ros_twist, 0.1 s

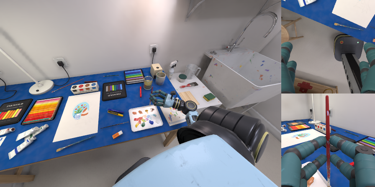R 390 -319 155, 86 52 0, 52 -86 1, 3, tips 19 -10 131, 19 10 131, -19 10 131, -19 -10 131. L 465 328 404, 0 0 -100, 0 -100 0, 112, tips 19 66 131, 19 -66 131, -19 -66 131, -19 66 131. Base. Head -34 49. Camera 116 -44 614, 54 -37 -75, -56 -83 0

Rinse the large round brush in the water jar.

right_twist: {linear: {x: 0.015, y: 0.078, z: -0.011}, angular: {x: 0.03, y: -0.01, z: 0.26}}
right_gripper: {position: 0.000}
right_thumb: {thumb_x: 0.000, thumb_y: 0.000, thumb_z: 0.000}
right_index: {index_x: 0.000, index_y: 0.000, index_z: 0.000}
right_middle: {middle_x: 0.000, middle_y: 0.000, middle_z: 0.000}
right_ring: {ring_x: 0.000, ring_y: 0.000, ring_z: 0.000}
left_twist: {linear: {x: 0.000, y: 0.000, z: 0.000}, angular: {x: 0.00, y: 0.00, z: 0.00}}
left_gripper: {position: 0.112}
left_thumb: {thumb_x: 0.000, thumb_y: 0.000, thumb_z: 0.000}
left_index: {index_x: 0.000, index_y: 0.000, index_z: 0.000}
left_middle: {middle_x: 0.000, middle_y: 0.000, middle_z: 0.000}
left_ring: {ring_x: 0.000, ring_y: 0.000, ring_z: 0.000}
cmd_vel: {linear: {x: 0.000, y: 0.000}, angular: {z: 0.00}}
head: {pan: 0.00, tilt: 0.00}
